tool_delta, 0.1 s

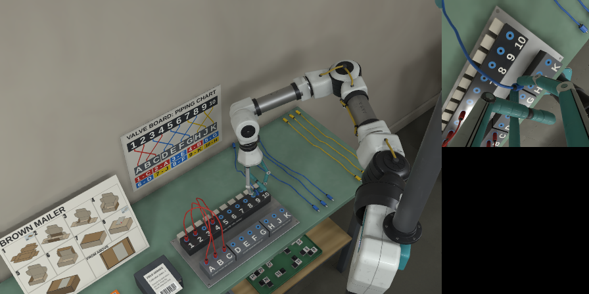R 96 1423 1084, 14 98 -14, 65 -20 -74, 38, tips 0 54 154, 11 3 200, -11 4 200. Base. Camera 1565, -1 74 67, 100 2 0

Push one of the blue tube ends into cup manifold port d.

R444521502531499497485t500500500i491498497m508500498 B500500500
